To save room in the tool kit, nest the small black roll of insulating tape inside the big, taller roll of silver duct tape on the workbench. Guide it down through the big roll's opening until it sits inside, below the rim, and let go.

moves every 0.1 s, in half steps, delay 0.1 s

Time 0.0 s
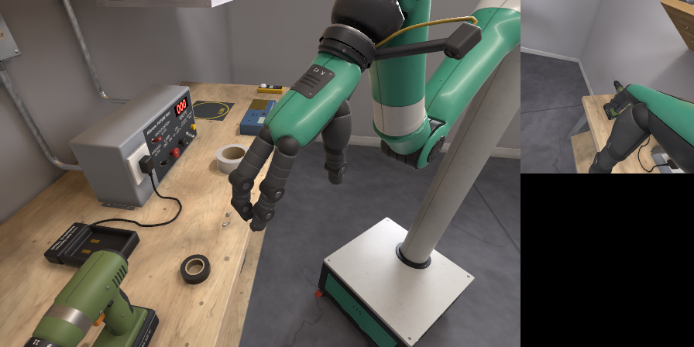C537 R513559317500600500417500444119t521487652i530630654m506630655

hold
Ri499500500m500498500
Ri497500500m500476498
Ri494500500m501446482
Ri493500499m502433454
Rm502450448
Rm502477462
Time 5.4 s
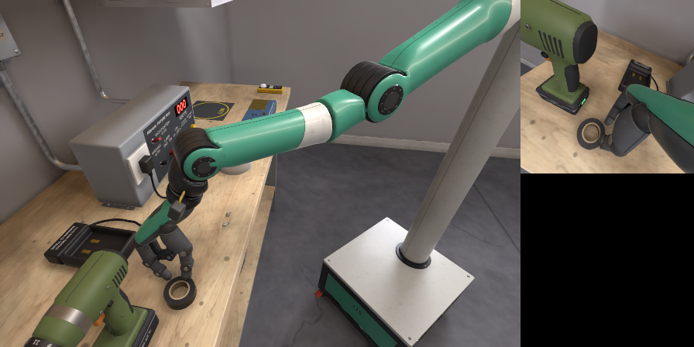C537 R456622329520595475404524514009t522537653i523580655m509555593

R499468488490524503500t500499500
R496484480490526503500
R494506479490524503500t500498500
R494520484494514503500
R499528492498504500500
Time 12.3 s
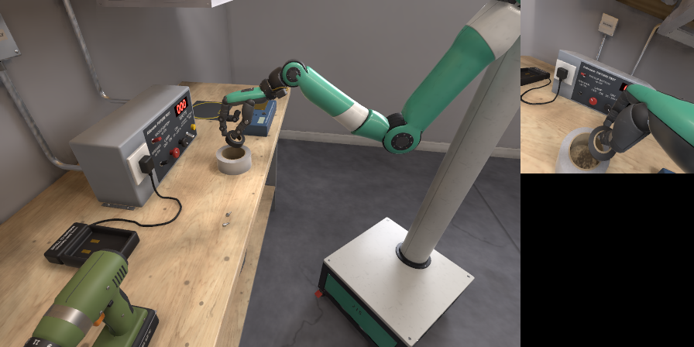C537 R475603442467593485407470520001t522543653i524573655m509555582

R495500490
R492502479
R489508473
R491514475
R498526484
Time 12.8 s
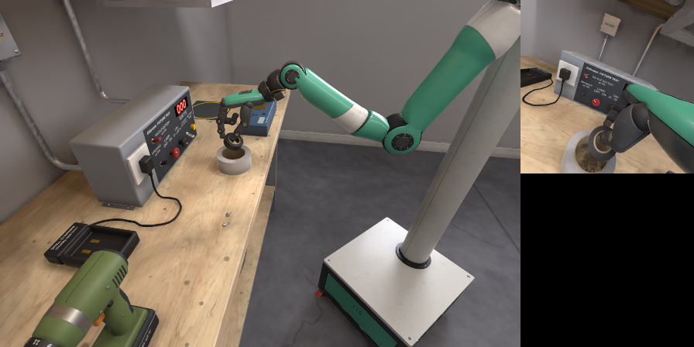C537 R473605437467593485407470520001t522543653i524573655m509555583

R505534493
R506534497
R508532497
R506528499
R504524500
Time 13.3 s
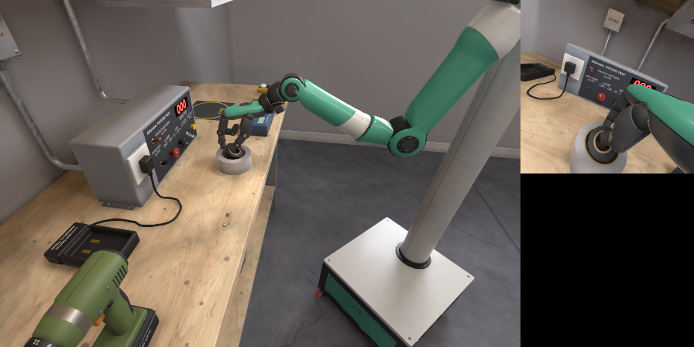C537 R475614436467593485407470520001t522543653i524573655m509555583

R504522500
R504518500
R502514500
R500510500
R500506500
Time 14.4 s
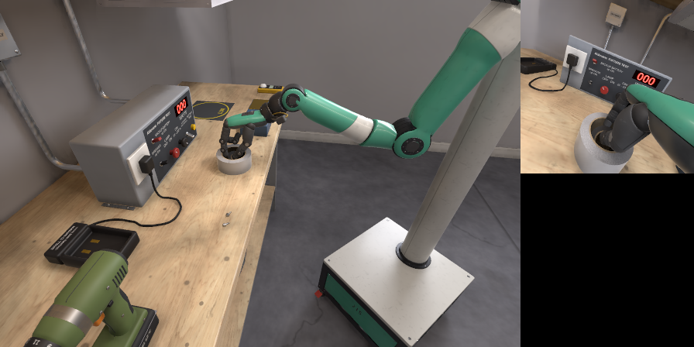C537 R475620436467593485407470520001t522543653i524573655m509555583

Rt500499500i500501500
Rt500498500i500502500
Rt500498500i499503500
hold
hold
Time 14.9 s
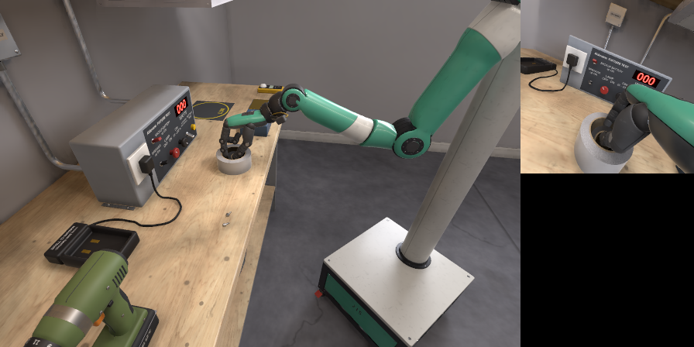C537 R475619436467593485407470520004t522540653i524574655m509555583

Ri500502500
Ri500502500
hold
R502498500i499502500
R502494500
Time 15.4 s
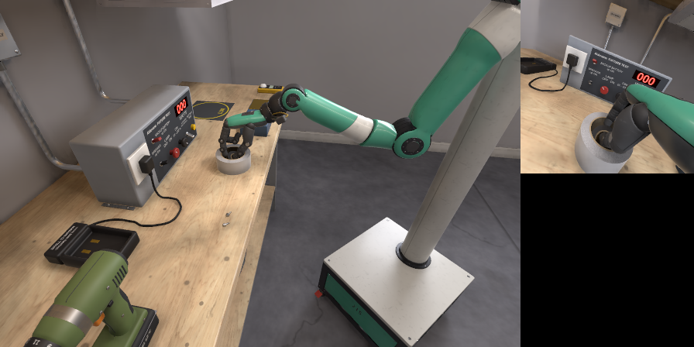C537 R475619436467593485407470520005t522540653i524576655m509555583

R502484500
R500474500i500501500m500500503
R500464500
R500458500
R500460500i500499500m500500503
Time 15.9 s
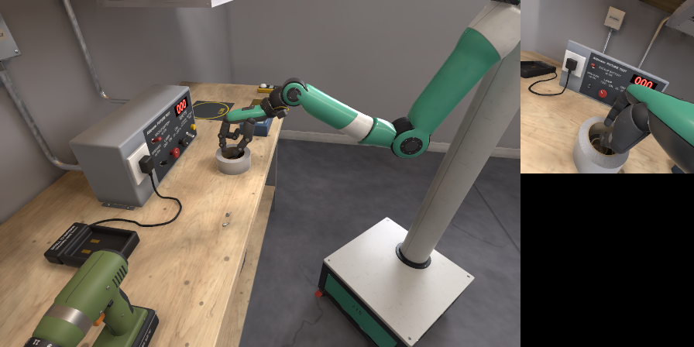C537 R476613436467593485407470520006t522540653i523578655m509555585

R500468500i500499500
R500478500m500500503
Rm500500503
hold
Rm500500503
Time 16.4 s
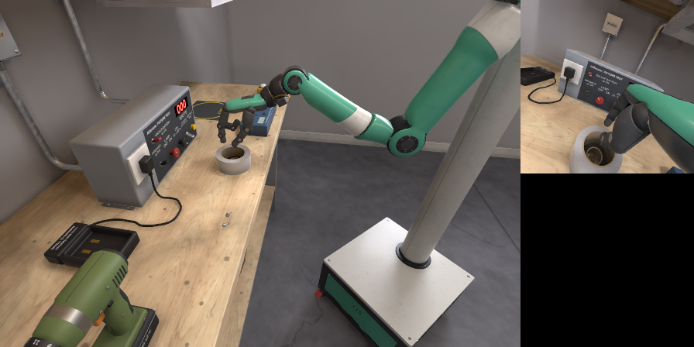C537 R476607436467593485407470520005t522540653i524577655m509555590

hold
R504494500t499494500i499505500m500500502
R510484497500500496500t500488500i499511500m500500502
R516472496499498492500t500484500i498516500
R522458496499496488500t500482500i498517500
R526454495499498486500t500482500i499518500
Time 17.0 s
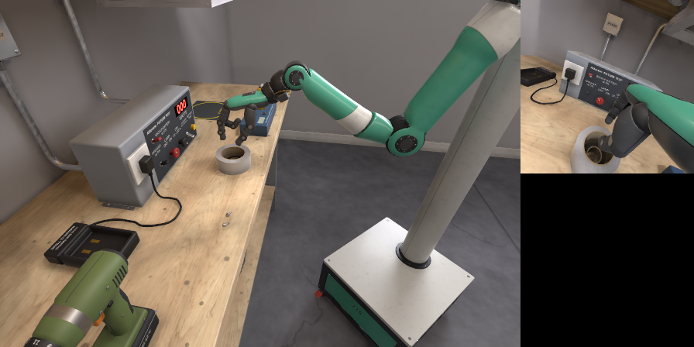C537 R479602435470594485406473519024t522527653i522589655m509555593

R522458496499498488500t500481500i500518500
R518470496499498490500t500481500i500518500
R512480497499498492500t500482500i500518500
R506486497t500485500i500517498
R502492500t500485498i500514497
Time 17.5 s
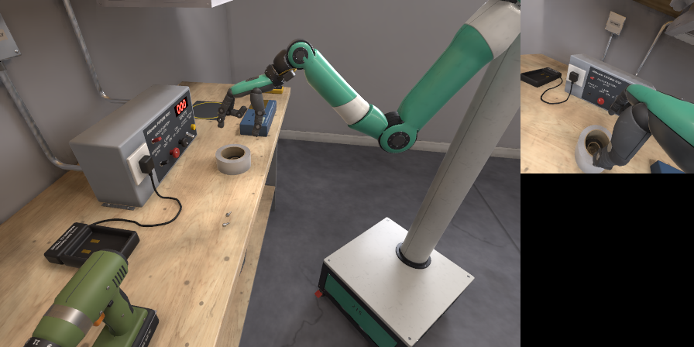C537 R484593434479596483403482518068t521499654i521619655m509555593

R502498500500500498500
hold
hold
hold
hold
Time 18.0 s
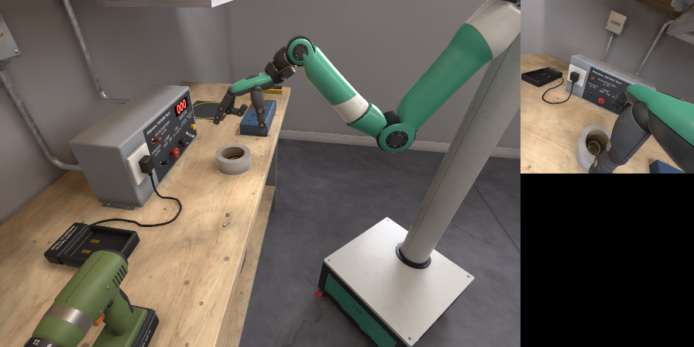C537 R484593434480596483403483518085t521487652i521629653m509555593

hold
hold
hold
hold
hold
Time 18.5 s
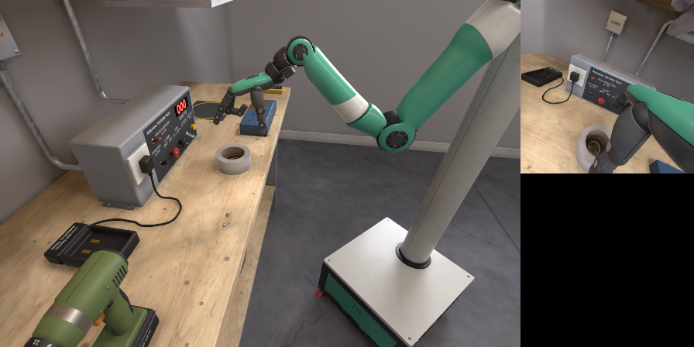C537 R484593434480596483403483518085t521487652i521629653m509555593

hold
hold
hold
hold
hold
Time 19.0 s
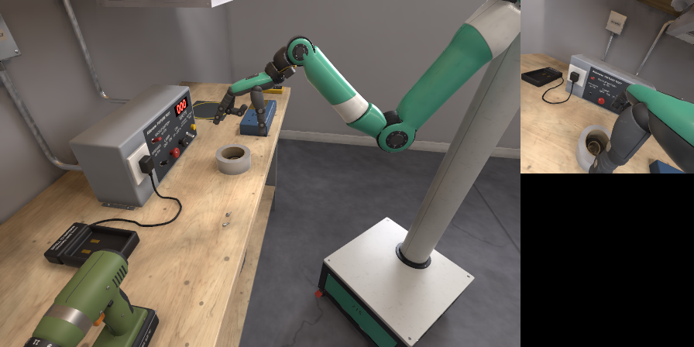C537 R484593434480596483403483518085t521487652i521629653m509555593

done
